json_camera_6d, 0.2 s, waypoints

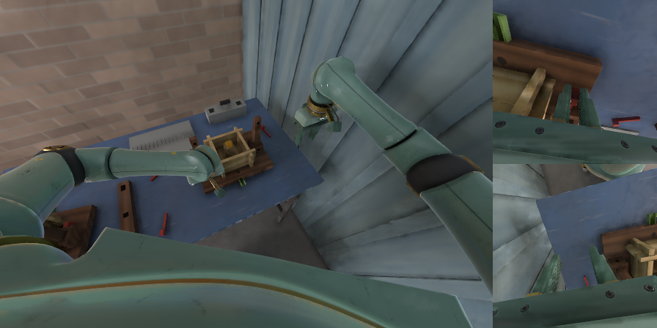R 197 -86 555, 0 55 84, -91 35 -23, 45. L -144 50 616, -14 25 96, -91 35 -23, 13. Base. Camera 614, 0 -55 -84
{"right": {"position": [0.197, -0.086, 0.555], "rotation": [0.418, 0.761, -0.496, -0.908, 0.349, -0.230], "gripper": 0.045}, "left": {"position": [-0.144, 0.050, 0.616], "rotation": [0.395, 0.901, -0.178, -0.907, 0.353, -0.228], "gripper": 0.013}, "base": [0.000, 0.000, 0.000]}

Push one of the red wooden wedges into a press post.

{"right": {"position": [0.197, -0.086, 0.555], "rotation": [0.417, 0.761, -0.497, -0.909, 0.347, -0.230], "gripper": 0.045}, "left": {"position": [-0.146, 0.047, 0.618], "rotation": [0.395, 0.901, -0.178, -0.907, 0.353, -0.228], "gripper": 0.000}, "base": [0.000, 0.000, 0.000]}
